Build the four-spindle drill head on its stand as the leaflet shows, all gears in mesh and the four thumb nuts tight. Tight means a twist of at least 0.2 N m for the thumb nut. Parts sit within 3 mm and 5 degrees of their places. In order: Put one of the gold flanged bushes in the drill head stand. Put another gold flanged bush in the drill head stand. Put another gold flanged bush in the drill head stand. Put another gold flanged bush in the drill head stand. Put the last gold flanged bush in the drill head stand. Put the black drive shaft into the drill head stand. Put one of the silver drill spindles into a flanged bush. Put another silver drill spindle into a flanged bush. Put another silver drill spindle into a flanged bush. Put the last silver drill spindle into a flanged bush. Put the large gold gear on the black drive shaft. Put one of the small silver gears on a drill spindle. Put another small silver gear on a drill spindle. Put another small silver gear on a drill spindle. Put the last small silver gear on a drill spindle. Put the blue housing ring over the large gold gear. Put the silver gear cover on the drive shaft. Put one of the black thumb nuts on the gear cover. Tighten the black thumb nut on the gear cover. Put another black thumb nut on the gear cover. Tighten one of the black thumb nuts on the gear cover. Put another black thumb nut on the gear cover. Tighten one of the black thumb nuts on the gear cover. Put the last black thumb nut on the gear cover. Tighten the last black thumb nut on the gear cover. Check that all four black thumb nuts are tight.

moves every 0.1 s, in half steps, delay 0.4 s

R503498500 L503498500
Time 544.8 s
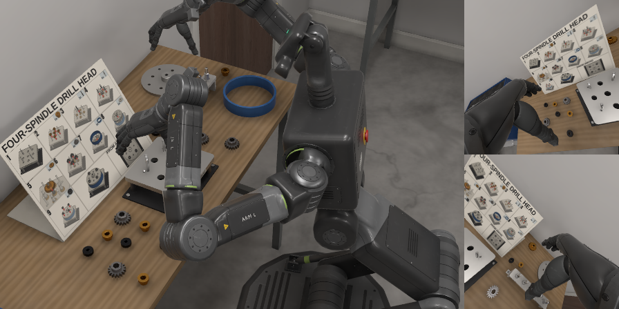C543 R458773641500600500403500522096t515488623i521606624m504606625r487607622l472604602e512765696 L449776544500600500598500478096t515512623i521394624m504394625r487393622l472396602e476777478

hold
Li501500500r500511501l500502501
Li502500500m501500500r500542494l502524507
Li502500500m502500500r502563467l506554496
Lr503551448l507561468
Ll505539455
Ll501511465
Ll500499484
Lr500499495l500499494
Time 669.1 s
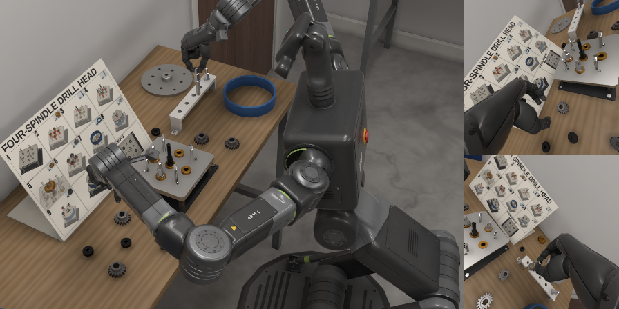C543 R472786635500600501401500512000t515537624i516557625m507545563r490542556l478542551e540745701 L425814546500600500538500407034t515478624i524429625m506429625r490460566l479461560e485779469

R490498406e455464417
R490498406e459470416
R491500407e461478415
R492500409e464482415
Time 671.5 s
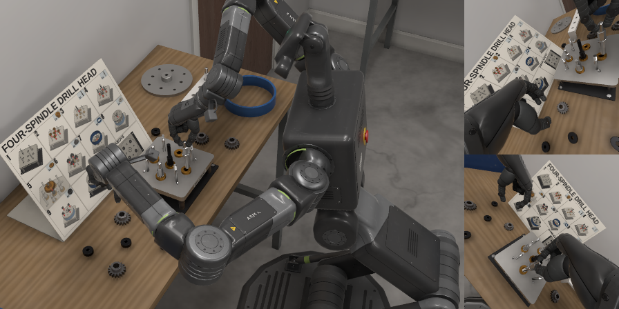C543 R467806582500600500401500512000t515538624i516557625m507545563r490542556l478542551e508734654 L425814546500600500538500407034t515478624i524429625m506429625r490460566l479461560e485779469

hold
hold
R503498503500500503500
R502498506501500504500
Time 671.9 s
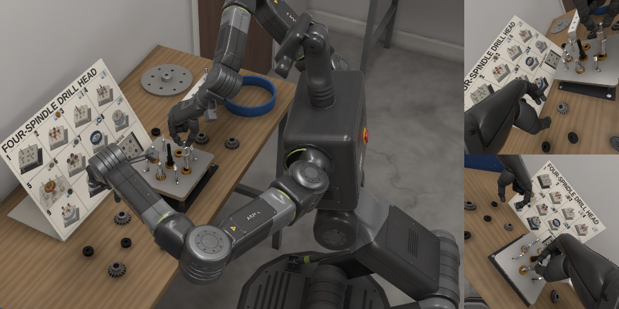C543 R466805582500600500401500512000t515538624i516557625m507545563r490542556l478542551e508734654 L425814546500600500538500407034t515478624i524429625m506429625r490460566l479461560e485779469

R504498507500500506500
R504500507500500506500
hold
R503502503
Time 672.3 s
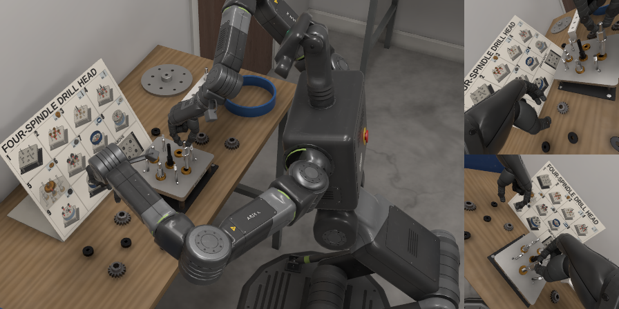C543 R466806582499600500401499512000t515538624i516557625m507545563r490542556l478542551e508734654 L425814546500600500538500407034t515478624i524429625m506429625r490460566l479461560e485779469

R501504502
R501506502
R501504502
R503504500
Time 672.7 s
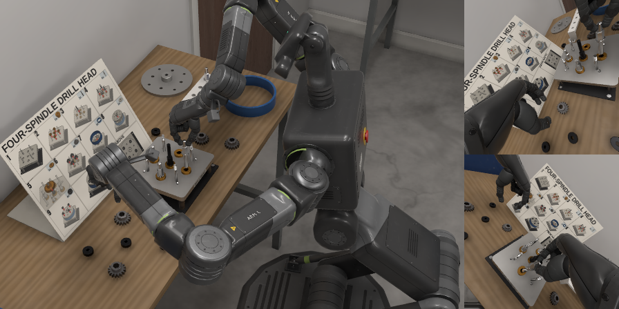C543 R466806583496600500401496512000t515538624i516557625m507545563r490542556l478542551e509733655 L425814546500600500538500407034t515478624i524429625m506429625r490460566l479461560e485779469

R504504502
R503506503
R503508503e500500494
R503510500
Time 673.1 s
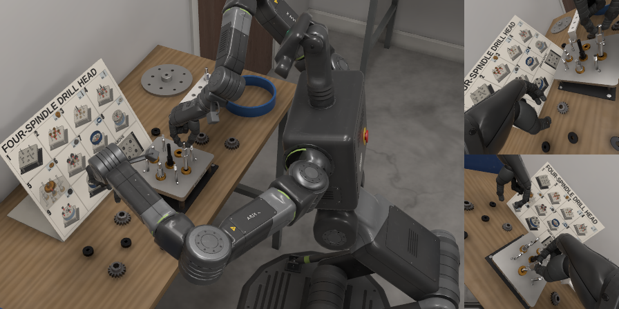C543 R466807583496600500401496512000t515538624i516557625m507545563r490542556l478542551e508734655 L425814546500600500538500407034t515478624i524429625m506429625r490460566l479461560e485779469

R503510500
R503510500
R504510502
R504508502
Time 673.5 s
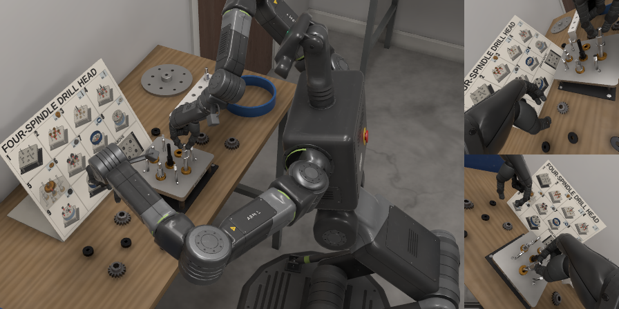C543 R466809583496600500401496512000t515538624i516557625m507545563r490542556l478542551e508734654 L425814546500600500538500407034t515478624i524429625m506429625r490460566l479461560e485779469

R503508500
R503510500
R503510503
R503510503
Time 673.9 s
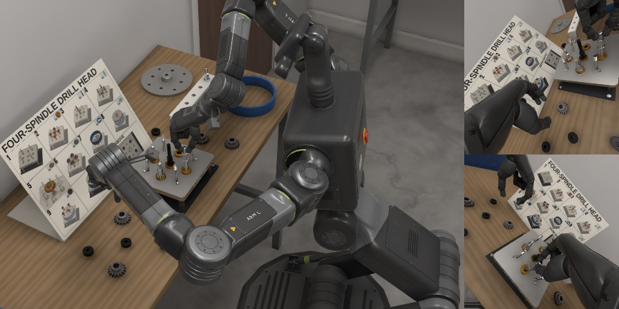C543 R467812583496600500401496512000t515538624i516557625m507545563r490542556l478542551e507735653 L425814546500600500538500407034t515478624i524429625m506429625r490460566l479461560e485779469

R503510503
R503510503
R503510503
R503508500
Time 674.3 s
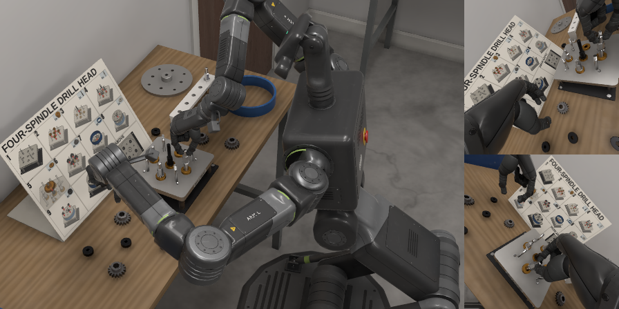C543 R467815583496600500401496512000t515538624i516557625m507545563r490542556l478542551e506735653 L425814546500600500538500407034t515478624i524429625m506429625r490460566l479461560e485779469

R503508500
R503510500
R503508500
R501504502
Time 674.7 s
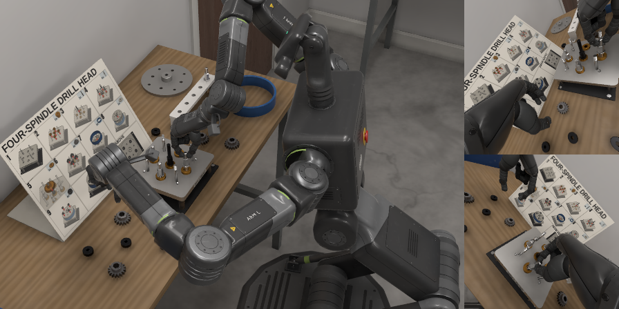C543 R467817584496600500401496512000t515538624i516557625m507545563r490542556l478542551e505736652 L425814546500600500538500407034t515478624i524429625m506429625r490460566l479461560e485779469

hold
hold
hold
hold
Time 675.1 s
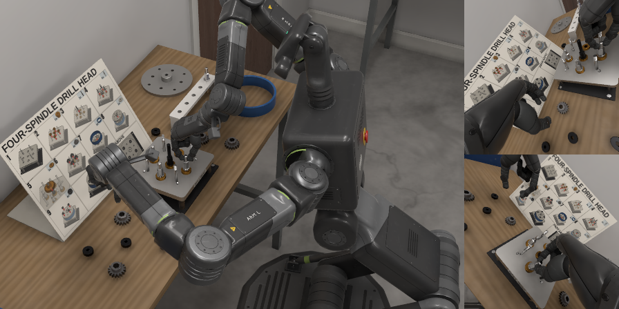C543 R467819583496600500401496512000t515538624i516557625m507545563r490542556l478542551e504737652 L425814546500600500538500407034t515478624i524429625m506429625r490460566l479461560e485779469

R503500503t502507497i501492497
Rt500502499i500497499
Rt500499500i500501500
R503496500t500499500i500502500
Rt500499500i500502500
Rt500498500i500502500
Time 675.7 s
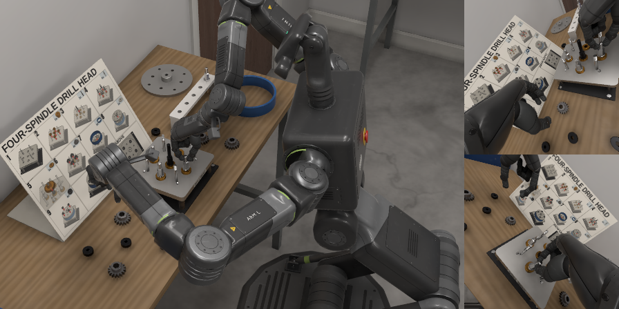C543 R466820583496600500401496512000t515537624i516557625m507545563r490542556l478542551e504737652 L425814546500600500538500407034t515478624i524429625m506429625r490460566l479461560e485779469

Rt500495500i500505500m500500502r500499501l500499501
Ri499504500r500497503l500498504
Rm500499507r500498506l500499503
Rt500498500m500499504l501498503
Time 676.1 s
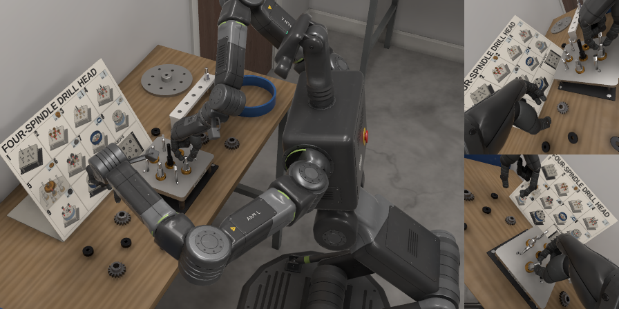C543 R467820583496600500401496512002t515535624i516559625m507545563r490542556l478542551e504737652 L425814546500600500538500407034t515478624i524429625m506429625r490460566l479461560e485779469

Rm500498505r500500503l501499504
Rm499499504r500500502
Rr500500502l500501503
Rr500500502l500500502
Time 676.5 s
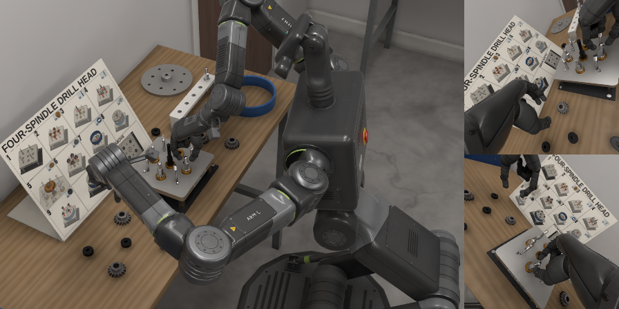C543 R467820583496600500401496512008t515531624i515564625m507544566r490540559l478540554e504737652 L425814546500600500538500407034t515478624i524429625m506429625r490460566l479461560e485779469

Rm500501502r500500502
Rr500500502
R503488503
R503476503
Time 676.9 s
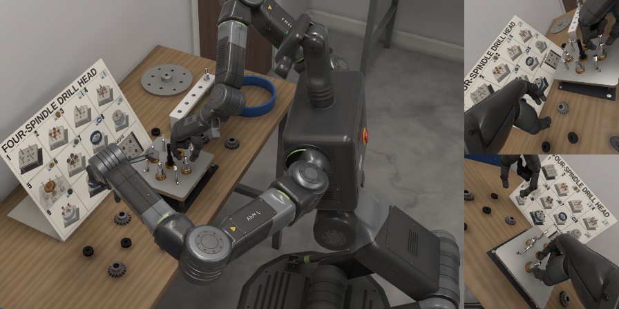C543 R467820583496600500401496512008t515530624i515564625m506542572r490540564l479539558e504737652 L425814546500600500538500407034t515478624i524429625m506429625r490460566l479461560e485779469

R503456503500500497500m500500501
R502442506
R501436523499500496500e529480530
R504442544499500496500
R507462566
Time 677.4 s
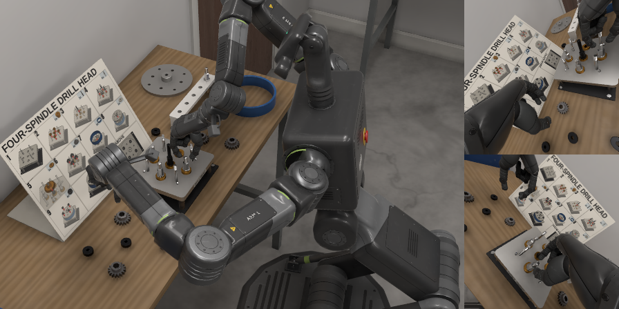C543 R467817584497600500401497512009t515530624i515564625m506543574r490540566l479539559e505737652 L425814546500600500538500407034t515478624i524429625m506429625r490460566l479461560e485779469

R510486582
R506496590
R506498590
R506500590502498499500e543520577
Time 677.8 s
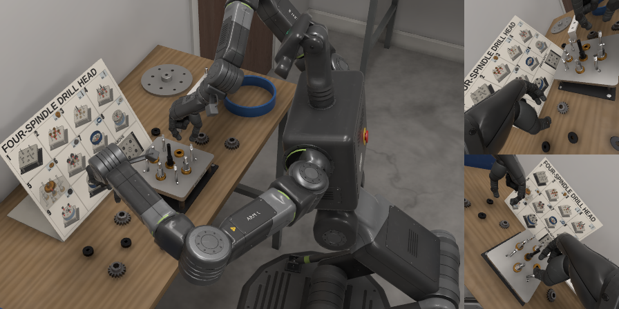C543 R467805589500600500401500512009t515530624i515564625m506543574r490540566l479539559e510733659 L425814546500600500538500407034t515478624i524429625m506429625r490460566l479461560e485779469

R508500591e550524579
R510498592e552528579
R510496592e555534576
R511496589e557536569
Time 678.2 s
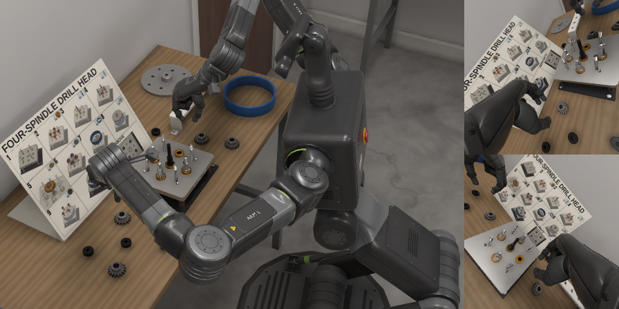C543 R468804608500600500401500511009t515530624i515564625m506543574r490540566l479539559e517736676 L425814546500600500538500407034t515478624i524429625m506429625r490460566l479461560e485779469

R511500586501498502500t500499500e558542564
R509504587e559546562
R511510586i500501500e558550555
R512512587e559554550
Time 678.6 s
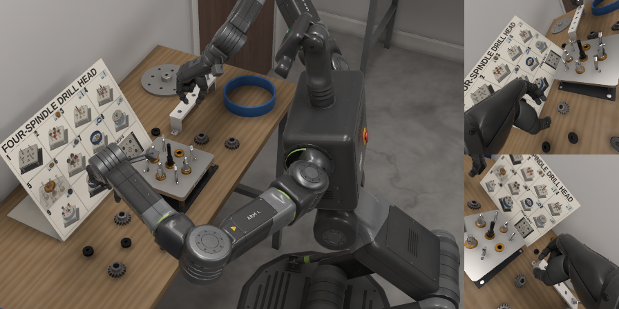C543 R470804627500600500401500511009t515530624i515564625m506543574r490540566l479539559e528742693 L425814546500600500537500407034t515478624i524429625m506429625r490460566l479461560e485779469

R511510586t500499500i500501500e560556546
R511510586e560556538
R511510586t500499500i500501500e560556533
R512510587500498500500t500499500e560558527
